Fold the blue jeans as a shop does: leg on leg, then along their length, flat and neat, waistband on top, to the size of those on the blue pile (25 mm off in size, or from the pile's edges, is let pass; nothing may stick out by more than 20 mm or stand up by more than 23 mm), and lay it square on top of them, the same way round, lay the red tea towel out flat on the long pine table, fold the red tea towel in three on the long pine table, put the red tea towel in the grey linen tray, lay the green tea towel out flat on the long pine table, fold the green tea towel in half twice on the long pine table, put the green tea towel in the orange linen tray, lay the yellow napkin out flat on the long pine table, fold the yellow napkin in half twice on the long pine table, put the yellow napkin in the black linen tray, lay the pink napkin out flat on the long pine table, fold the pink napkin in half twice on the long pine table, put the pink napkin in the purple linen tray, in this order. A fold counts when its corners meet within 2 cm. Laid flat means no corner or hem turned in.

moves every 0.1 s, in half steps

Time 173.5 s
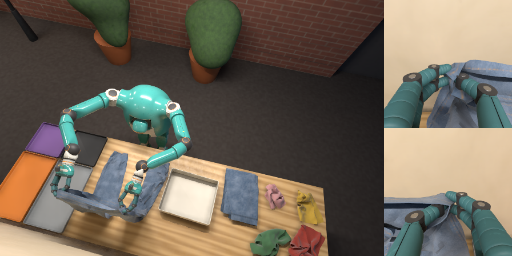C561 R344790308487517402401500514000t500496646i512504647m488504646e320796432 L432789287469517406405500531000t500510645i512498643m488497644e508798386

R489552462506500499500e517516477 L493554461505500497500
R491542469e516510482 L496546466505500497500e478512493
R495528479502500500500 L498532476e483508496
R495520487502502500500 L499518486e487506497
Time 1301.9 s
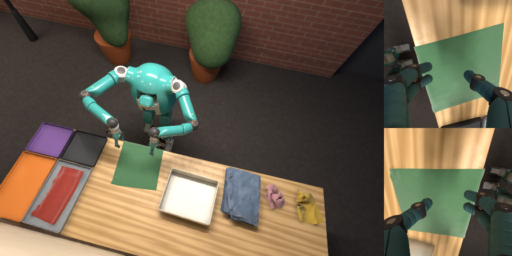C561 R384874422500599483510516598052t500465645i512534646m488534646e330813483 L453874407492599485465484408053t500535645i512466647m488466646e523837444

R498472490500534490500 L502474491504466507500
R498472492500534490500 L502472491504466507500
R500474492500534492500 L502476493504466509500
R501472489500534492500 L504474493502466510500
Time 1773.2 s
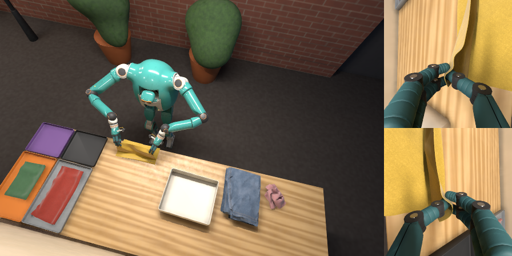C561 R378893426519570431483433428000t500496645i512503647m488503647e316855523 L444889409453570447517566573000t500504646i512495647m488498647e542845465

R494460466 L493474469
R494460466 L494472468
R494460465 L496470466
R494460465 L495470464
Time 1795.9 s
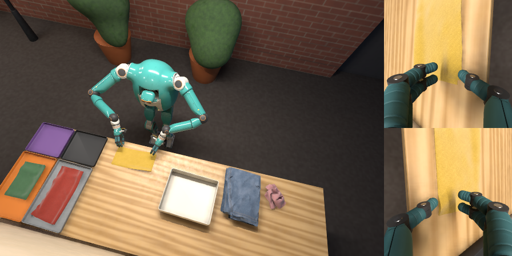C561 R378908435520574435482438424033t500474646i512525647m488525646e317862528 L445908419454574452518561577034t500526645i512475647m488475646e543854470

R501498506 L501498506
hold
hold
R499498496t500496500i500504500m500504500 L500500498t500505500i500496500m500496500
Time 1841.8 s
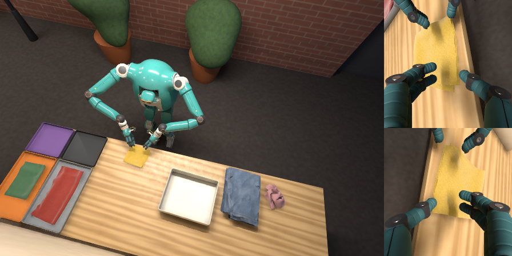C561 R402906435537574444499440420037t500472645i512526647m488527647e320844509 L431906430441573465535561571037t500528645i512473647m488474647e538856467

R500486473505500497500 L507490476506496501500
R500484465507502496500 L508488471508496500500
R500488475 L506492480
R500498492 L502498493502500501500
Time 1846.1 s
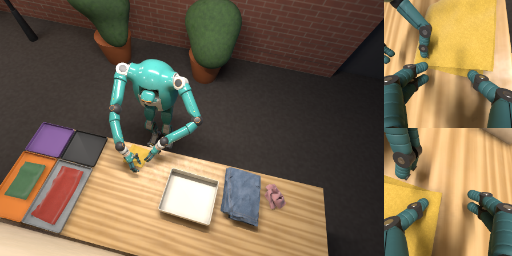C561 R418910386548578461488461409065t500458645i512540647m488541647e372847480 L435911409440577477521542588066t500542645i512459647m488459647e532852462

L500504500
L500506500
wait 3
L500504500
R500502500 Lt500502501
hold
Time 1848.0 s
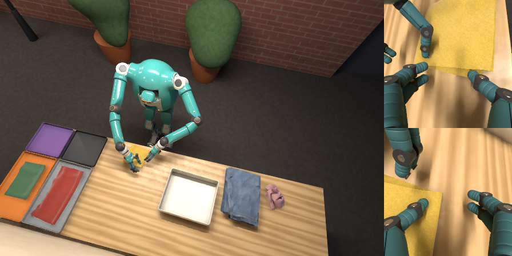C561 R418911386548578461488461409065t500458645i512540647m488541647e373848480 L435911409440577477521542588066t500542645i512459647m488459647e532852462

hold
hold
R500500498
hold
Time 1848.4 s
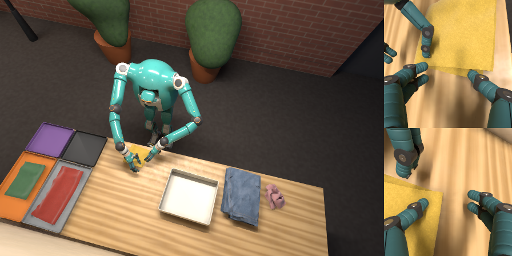C561 R417911387548578461488461409065t500458645i512540647m488541647e373848481 L435911409440577477521542588066t500542645i512459647m488459647e532852462

hold
Re500508502
hold
R500504502
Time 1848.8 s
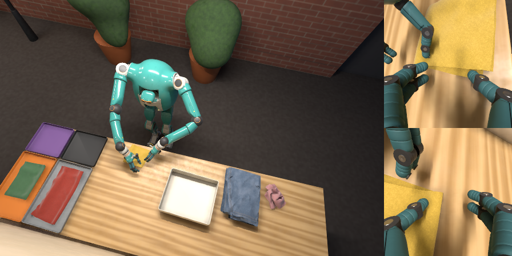C561 R418911387548578461488461408065t500458645i512540647m488541647e373849481 L435911409440577478521542588066t500542645i512459647m488459647e532852462

hold
Lt500504501
R500502500
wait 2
Lt500503500
hold
Rt500499500
L500504500
hold
R500502500
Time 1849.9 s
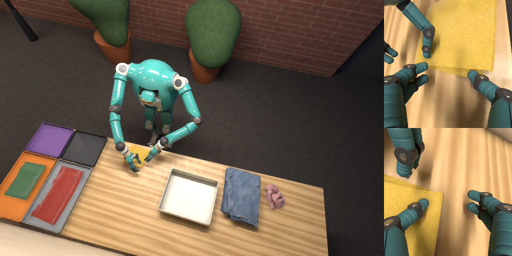C561 R418911387548578461488461409065t500459645i512540647m488541647e373849481 L435911409440577478521542588066t500542646i512459647m488459647e532852462

Rt500498500 Lt500503500
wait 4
Rt500497501
hold
hold
Rt500497500
R500500498
hold
hold
Lt500502500
hold
hold
hold
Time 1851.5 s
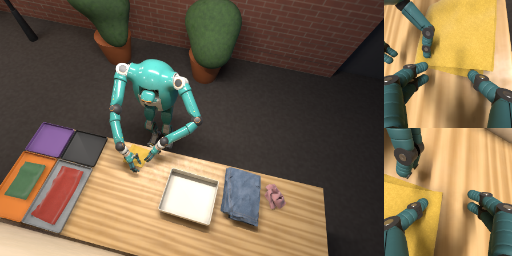C561 R418911387548578461488461409066t500457646i512540647m488541647e373849481 L435911409440577477521542588066t500542645i512459647m488459647e532852462

R500502498500502500500
R499500496498504500500
R499500496496506501500
R497502497494506499500
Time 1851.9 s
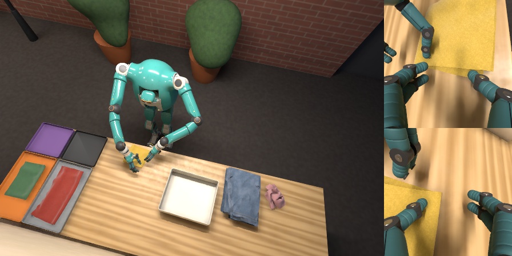C561 R417911386547578458485460410067t500456646i512540647m488541647e371850481 L435911409440577477521542588066t500542645i512459647m488459647e532852462

R497502497494506501500t500500499
R497502497494508501500 L500506502
R497502497494508501500t500501500
R497500497496506501500
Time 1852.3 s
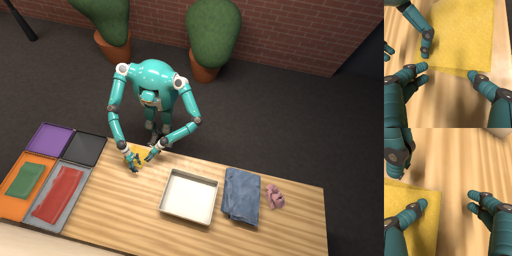C561 R417911386544576452481456412067t500457645i512540647m488541647e367851482 L435911409440577477521542588065t500542645i512459647m488459647e532852462

R499500496496504501500 L500504500t500503500
hold
R500502498498502500500
hold
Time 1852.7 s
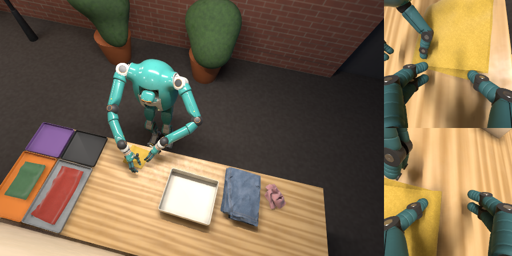C561 R417910385543576451479455413066t500457645i512540647m488541647e366851483 L435911409440577477521542588066t500542645i512459647m488459647e532852462

hold
R500496500t500501500 L502498500t500503500
R499488502 L506492501
R497478503 L508484500498500500500
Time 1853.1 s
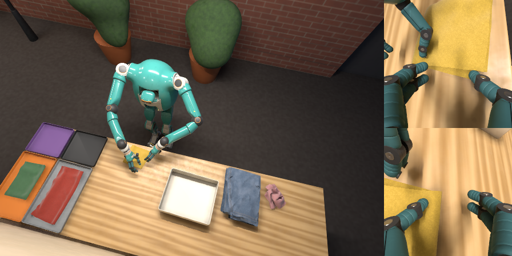C561 R416909385542576450479455413065t500458645i512540647m488541647e365851483 L436910409440577477521542588068t500544645i512459647m488459647e532851462

R494476508498498500500 L507480502t500499500
R494482518499496502500 L506480509494502499500
R492490527499494506500 L506480515491504498500t500498500
R488490536500494508500 L507482521491504498500
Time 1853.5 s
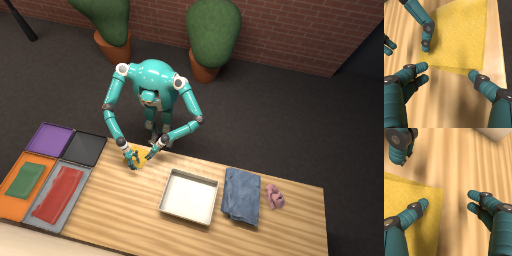C561 R415905390542577451484453413065t500458645i512540647m488541647e358849484 L437905411441576475523546586067t500543645i512459647m488459647e536849463

R486492544498494507500 L508486525492504500500
R487494550498492507500 L507490529490504500500
R490496554499492506500 L506492532490504500500
R490496552499494506500 L508492533491504498500
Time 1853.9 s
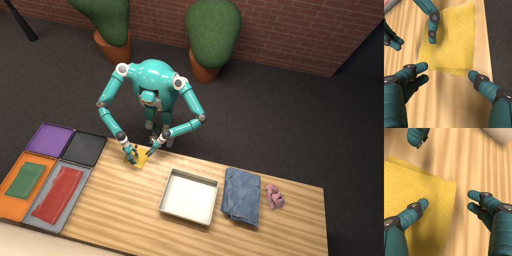C561 R412903401540578451490451413065t500458645i512540647m488541647e346847488 L439903418440574471526552581067t500543645i512459647m488459647e541848465

R489500550499494506500 L508494535491504498500
R490500544499494506500 L509498537489504498500
R492504535 L509502537487506499500
R495510530500498502500 L505502538485506499500
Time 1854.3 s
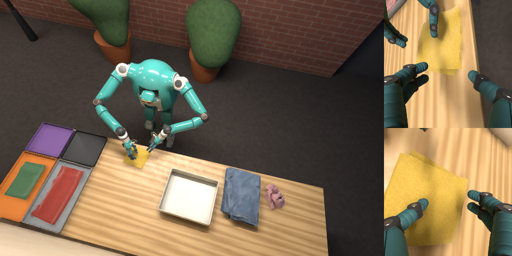C561 R410904409538579452495450414065t500458645i512540647m488541647e339847493 L441902425440572466529559575067t500543645i512459647m488459647e545849469

R494514528 L503502540485506497500
R497514523 L502502541485506497500
R498514517 L500500535487504499500
R499512513 L500500527492504500500
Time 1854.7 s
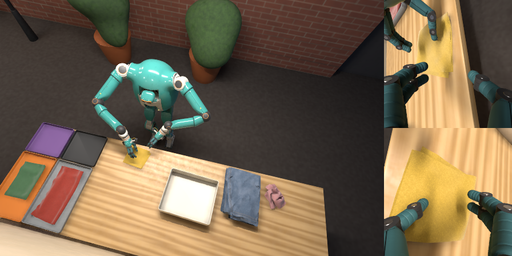C561 R409907414538579452495450414065t500458645i512540647m488541647e336848495 L441902433439569461532566568067t500543645i512459647m488459647e548852473

R500510508 L500500516
L502500508498502500500
L500500502498500500500
hold
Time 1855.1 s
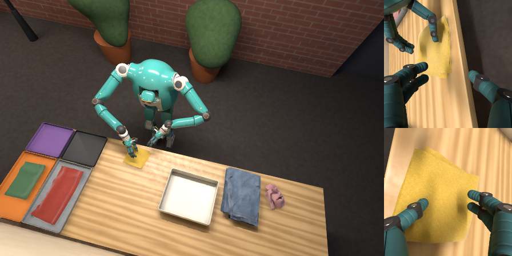C561 R409908415538579452495450413065t500458645i512540647m488541647e336849496 L441902435439569461533567566067t500543645i512459647m488459647e549853474

hold
R509500496
R518500490
R520502489
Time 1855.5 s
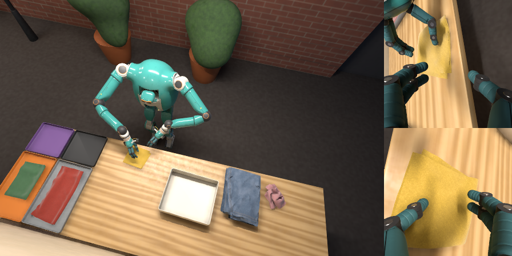C561 R411908413538579452495450414065t500458645i512540647m488541647e337849495 L441902435439569461533567566067t500543645i512459647m488459647e549853474

R519504491
R517506494
R515508494
R511506495
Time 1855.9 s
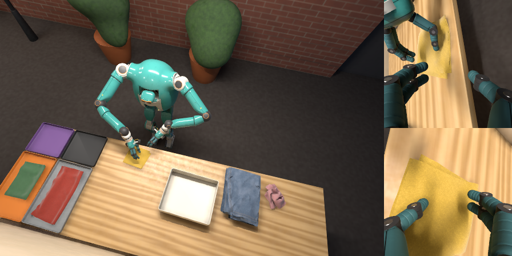C561 R415909412538579452495450413065t500458645i512540647m488541647e341850493 L441902435439569461533567566067t500543645i512459647m488459647e549853474

hold
hold
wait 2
R500502500
R500504502
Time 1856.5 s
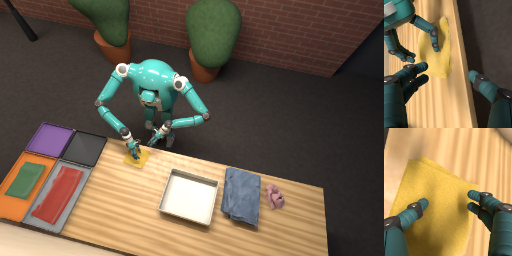C561 R415909412538579452495450414065t500458645i512540647m488541647e341850493 L441902435439569461533567566067t500543645i512459647m488459647e549853474

R502504501
R502504500
hold
R500502500
R500502502
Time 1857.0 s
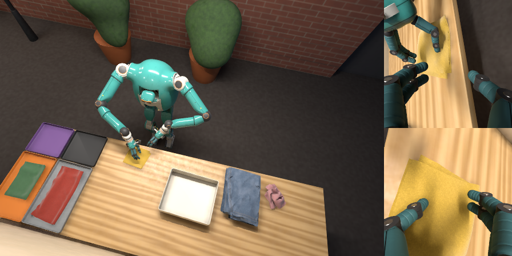C561 R415910412538579452495450413065t500458645i512540647m488541647e342851493 L441902435439569461533567566067t500543645i512459647m488459647e549853474

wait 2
Rt500499500
hold
R500502500
R502504500
hold
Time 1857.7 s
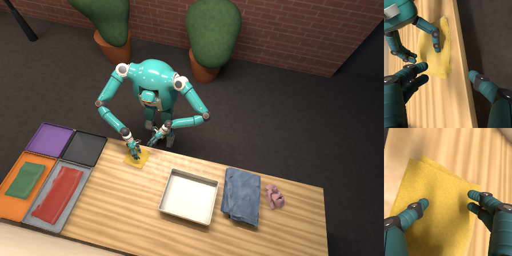C561 R416910412538579452495450413064t500459645i512540647m488541647e342851493 L441902435439569461533567566067t500543645i512459647m488459647e549853474

hold
R500504500t500498501
hold
Rt500497501
hold
L500500500
Rt500496500
hold
L500500500
R502504501t500496500
R504504507
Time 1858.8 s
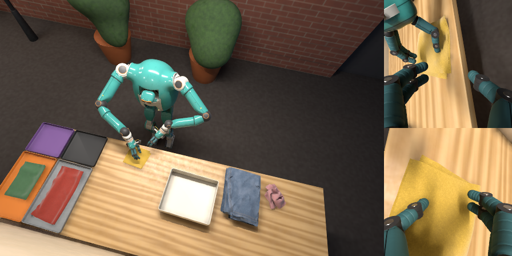C561 R416910412538579452495450413065t500459646i512540647m488541647e342851493 L441902435439569461533567566067t500543645i512459647m488459647e549853474

R503504514t500496500
R502502518
R503502522t500495500
R506502523
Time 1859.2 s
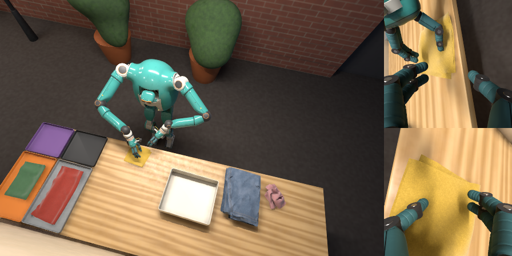C561 R417910416538579452495450414066t500458645i512540647m488541647e340852494 L441902435439569461533567566067t500543645i512459647m488459647e549853474

R506502523
R504502524
R504502524
R506502523
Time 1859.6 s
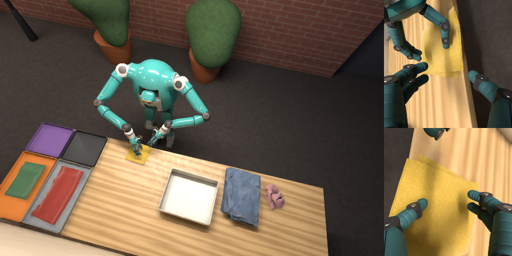C561 R418910421538579452495450414066t500457645i512540647m488541647e338852496 L441902435439569461533567566067t500543645i512459647m488459647e549853474

R505502519
R503502514498500500500
R502502510t500498500
hold
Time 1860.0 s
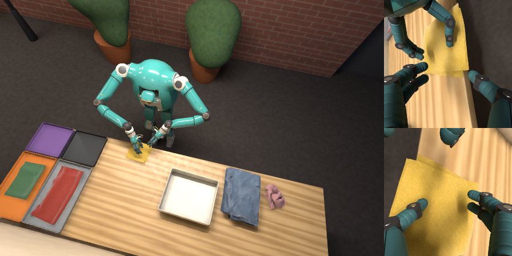C561 R418910424538579452495449414066t500457645i512540647m488541647e337853497 L441902435439569461533567566067t500543645i512459647m488459647e549853474

hold
hold
R500500500t500498501 L498504500
R500496500 L495508503
R500492500502500500500 L491514506
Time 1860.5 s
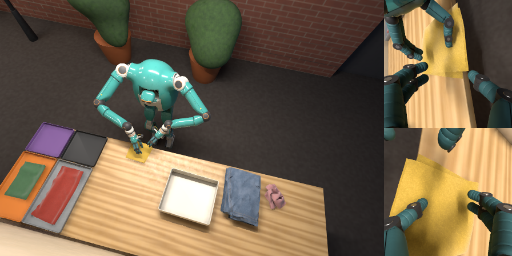C561 R418910424538579452495450414067t500456646i512540647m488541647e337853497 L440903435439569461533567566067t500543645i512459647m488459647e549854474

R500490502 L489520507
R497488505t500501500 L485526508
R496488507t500502499 L480528511
R493488512500502500500 L480530511
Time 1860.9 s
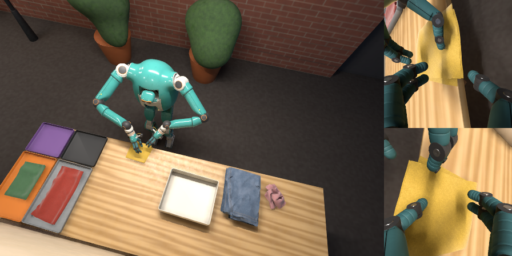C561 R418907425538579452495450413066t500457646i512540647m488541647e336852497 L437909437439569461533567566067t500543645i512459647m488459647e546859475

R492490516 L483532508
R492494525 L487534505
R491496533 L489532498
R494498536 L491526488
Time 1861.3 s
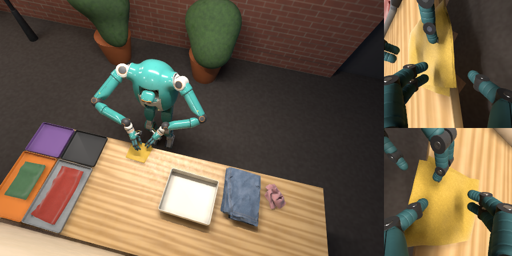C561 R416906431538579452495450414066t500458645i512540647m488541647e332851500 L434916438439569461533567566067t500543645i512459647m488459647e542865476

R498498535 L495520479
R504500534 L493510473
R508504533 L493502471
R507508527 L495492481
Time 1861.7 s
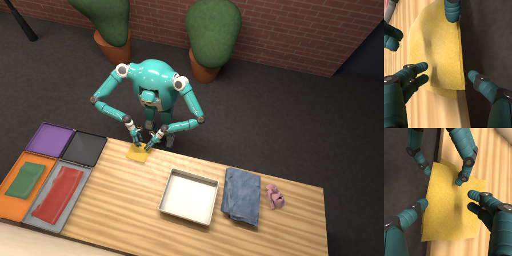C561 R416906438538579452495450414066t500458645i512540647m488541647e330853503 L432918432439569461533567566067t500543645i512459647m488459647e540865474

R504506518 L498484492
R502504510 L501482498
L500484500
R500502502 L500490500
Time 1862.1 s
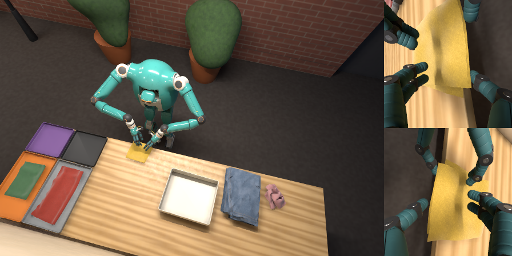C561 R417907440538579452495450414066t500458645i512540647m488541647e329854504 L432914432439569461533567566067t500543645i512459647m488459647e540863473

hold
hold
hold
L501502504t500491500i500508500m500508500
L504504509t500488500i500512500m500512500
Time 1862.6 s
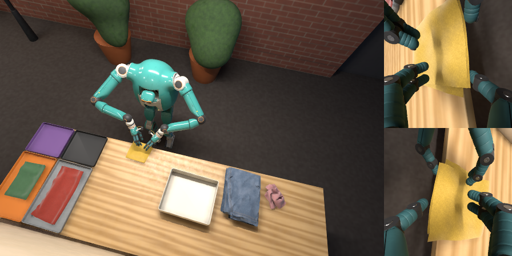C561 R417907440538579452495450413066t500458645i512540647m488541647e329854504 L433914432439569461533567566059t500538645i512462647m488462647e540863473

L505502511t500488500i500512500m500512500
L504500509t500498500i500502500m500502500
L503496503t500489497i500508498m500508498
L502492500t500498500i500502500m500502500
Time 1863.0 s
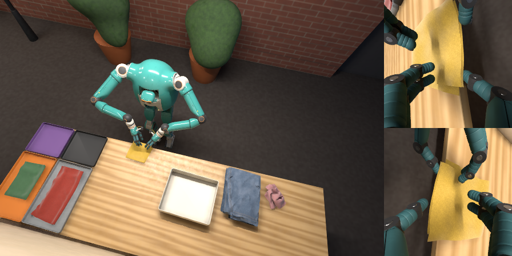C561 R417907440538579452495450413066t500458645i512540647m488541647e329854504 L433914433439569461533567566039t500528644i512472646m488472646e541863473

L500488498t500489497i500510498m500509498
L499488496t500501502i500501501m500501501
L498490492t500494499i500505499m500505499
L498492490t500503502i500498501m500498501
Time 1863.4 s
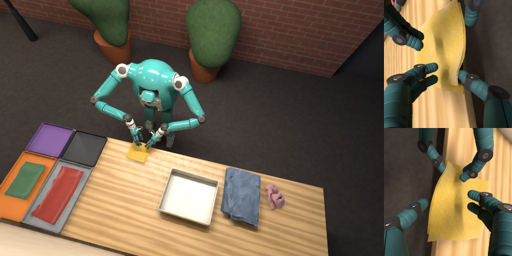C561 R417907440538579452495450413066t500458645i512540647m488541647e329854504 L433911432439569461533567566030t500523644i512476646m488476646e541861472

hold
Lm500498501
hold
Lt500501500
L500500500
L499498496
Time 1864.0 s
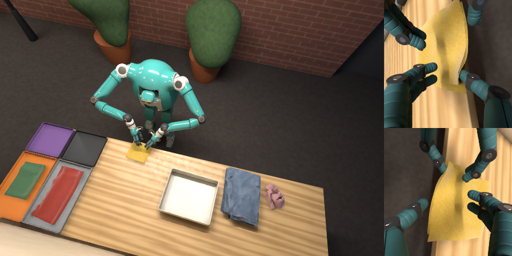C561 R417907440538579452495450413066t500458645i512540647m488541647e329854504 L433911432439569461533567566036t500527646i512475646m488474647e541861472

L499498494
L499498494
L499500494
hold
